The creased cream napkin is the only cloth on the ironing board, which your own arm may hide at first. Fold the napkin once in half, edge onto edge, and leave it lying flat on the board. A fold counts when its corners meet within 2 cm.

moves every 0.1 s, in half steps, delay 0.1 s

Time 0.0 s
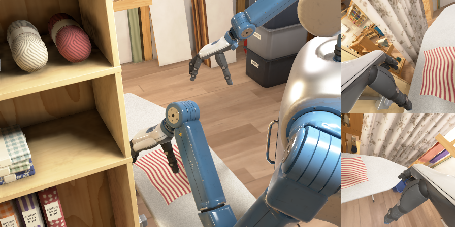C533 R533720661500600499407500535136t521485675i530648677m506649678r482650673l460647646e650591640 L473738543500600499593500464136t521515675i530352677m506351678r482350673l460353646e534748452

R502498496 L501498497
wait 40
R502492496 L502494496
R502480496e495488503 L502482496e498482504
R501464494e496474505 L501464497e498464504
R501450497e493458504 L501450497e497452507
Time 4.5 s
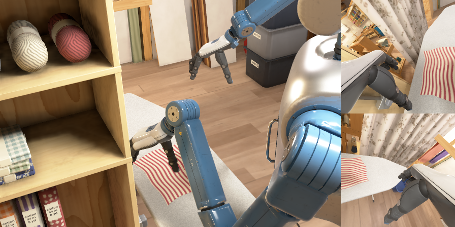C533 R533717662500600499406500535136t521485675i530648677m506649678r482650673l460647646e650590639 L473736543500600499593500464136t521515675i530352677m506351678r482350673l460353646e534747452

R502444496e490448499 L502444496e495452510
R502446496e491452501 L502448496e496454509
R501454494e493462504 L501454497e498456504
R501458497e494464506 L501458497e498456504
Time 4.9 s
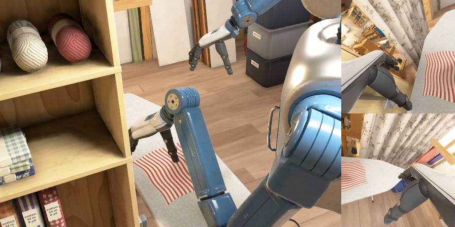C533 R533707661500600500406500535136t521485675i530648677m506649678r482650673l460647646e650579639 L474725543500600499593500464136t521515675i530352677m506351678r482350673l460353646e533737453

R501460497e494466506 L501460497e498458501
R502470496e496478509 L501470497e502460496
Re496494509
R502496496
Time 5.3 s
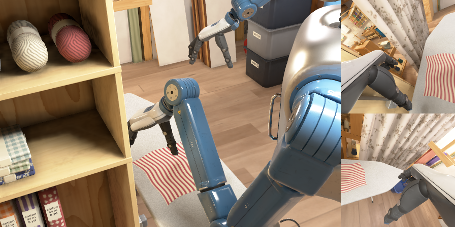C533 R533700661500600499406500535136t521484675i530648677m506649678r482650673l460647646e650572640 L473718543500600499593500464136t521515675i530352677m506351678r482350673l460353646e533728452

L503500498
hold
hold
hold
R500498488500494500500t500502501i500498501m500498500r500498500l500499501 L501498502500502500500t500498501i500502501m500502500r500502500l500501501e488494500
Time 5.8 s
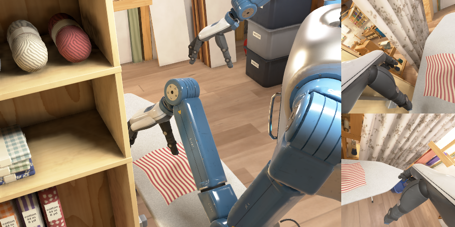C533 R533700662500600499406500535136t521484675i530648677m506649678r482650673l460647646e650572640 L473718543500600499593500464136t521515675i530352677m506351678r482350673l460353646e534728452

R496500479500488500500t500505501i500495501m500494500r500495500l500496502 L500500507t500495501i500505501m500506500r500506500l500504502e476492496
R491504468500482500500t500508501i500492501m500491500r500492500l500494503 L500502514500504500500t500492501i500508501m500509500r500509500l500506503e472490497
R490508462500476500500t500509501i500492500m500490500r500490500l500494503 L499506520500508500500t500491501i500508500m500510500r500510500l500506503e470490498
R487508461501472502500t500510500i500497498m500490500r500489500e435462499 L498508523502508499500t500490500i500503498m500510500r500510500e466490495
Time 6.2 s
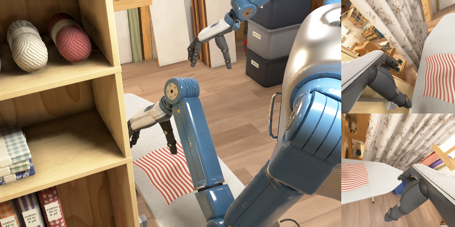C533 R532701658500600499404501528129t521490676i530638680m506643678r482644673l460643648e647569640 L473719545500600499593500463129t522510676i530362680m506357678r482356673l460357648e530727451

R488510463501474502500t500510500m500490500r500489500l500497502e453486504 L499510520503508501500t500490500i500502498m500510500r500510500l500503502e464490492
R490512462500474500500t500510500i500497499m500490500r500490500l501496502e495532518 L500510519503508501500t500490500i500503499m500510500r500510500l500504502e463488490
R489516457498470501500t500510500i500493500m500489500r500490500l501495502e535584532 L502512522502508499500t500490500i500507500m500511500r500510500l501505502e459484488
R489522450498466501500t500511500i500490500m500489500r500490500l501494503 L502514525502508499500t500489500i500510500m500511500r500510500l501506503e457482489
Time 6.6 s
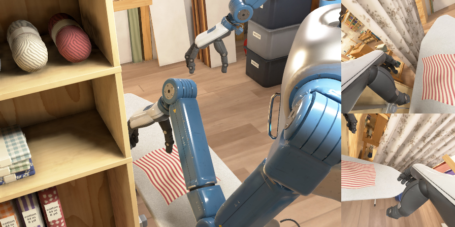C533 R529703651501600501400500508108t522503677i530634678m506630678r482630673l460638651e640566640 L473722550500600499590500457107t522497677i530366678m506370678r482370673l460362651e523725449

R487526449498462501500t500511500i500490500m500489500r500489500l500493503 L500520526502510499500t500489500i500510500m500511500r500511500l500506503e472488494
R484526453498462501500t500510500i500490500m500490500r500489500l500493503 L499522524503510501500t500490500i500510500m500510500r500511500l500507503e488494500
R483526454498462501500t500509500i500490500m500490500r500489500l500492502 L499522524503510501500t500491500i500510500m500510500r500511500l500509502
R484526453500464500500t500509500i500489500m500495500r500495500l500491501 L498522523503510501500t500491500i500511500m500505500r500505500l500509501
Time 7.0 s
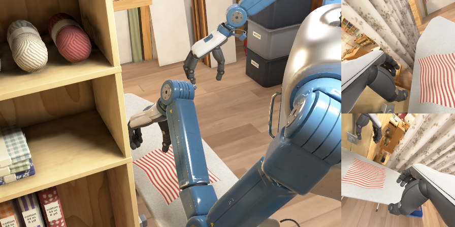C533 R526709642500600500402500481081t522517677i530621678m506616678r482616673l461629654e648588647 L473726556500600499587499451080t522483677i530379678m506384678r482384673l461371654e517722447

R485530455500464500500t500502500i500489500m500495500r500496500l500490500 L499524520503510501500t500498500i500510500m500505500r500505500l500510500
R487532458498464501500t500502500i500495500l500490499 L500526519503510501500t500498500i500505500l500509500
R489534460498464501500t500498500i500499500m500499500r500498500l500492500 L500526519503508501500t500502500i500501500m500501500l500508500
R489534460500464500500t500507499i500497499m500498499l500496500 L500526519503508501500t500492499i500504499m500502499
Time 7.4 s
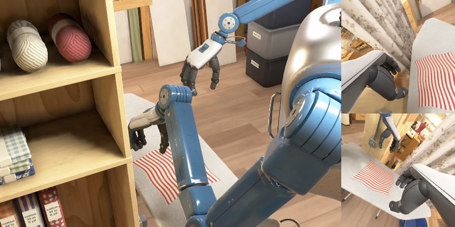C533 R523716633500600500411500455064t522523677i530608678m506608678r482609673l461615655e648610651 L472732561500600499583499445064t522477677i530391678m506392678r482392673l461384655e517722447

R488536463500464500500t500501500i500498500m500499500 L500526519502510499500t500499500i500502500m500501500l500499500
R490536462500464500500t500502500 L500528519502510499500t500499500i500502500l500501500
R491538463500464500500 L499528517503510501500i500499500
R488538463500464500500 L501530513503510501500
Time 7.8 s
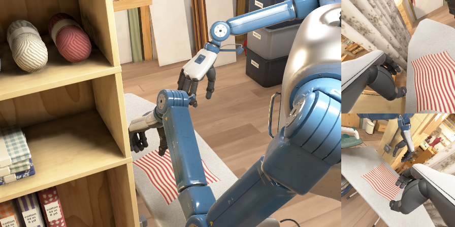C533 R520724625500600500426500433060t521525677i529607678m506607678r482608673l461611655e646637651 L472738566501600499579499439060t522474677i529393678m506393678r482392673l461388655e517722447

R489538464500464500500 L500528512503510501500
R489538464502464499500 L500530512503510501500
R490542466502464499500 L499530513503510501500
R491542468500464500500 L500532512501508502500
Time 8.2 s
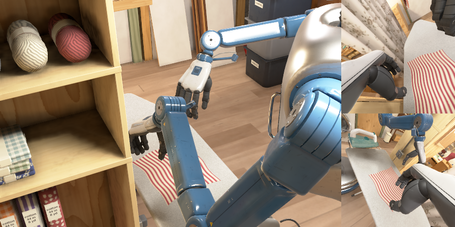C533 R517733618499600500447499415060t522526677i529607678m506607678r482608673l461611655e638657648 L471745570500600499574499433060t522475677i529393678m506393678r482392673l461389655e517722447

R492542469500464500500 L500530512501508502500
R491542470502464499500 L502530511503510501500
R491542470502462499500 L501530509503510501500
R491544470500464500500 L500532507502510499500
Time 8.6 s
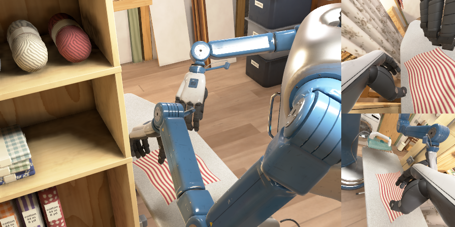C533 R515743612499600500472499404060t522526677i529607678m506607678r482608673l461611655e628670644 L471752573500600499569500428060t522475677i529393678m506393678r482392673l461389655e517722446

R492546472500464500500 L500532507502508499500
R493546474502464499500 L499532506503508501500
R492546477502464499500 L500532504503510501500e491496496
R493546478502464499500 L501534502501510502500
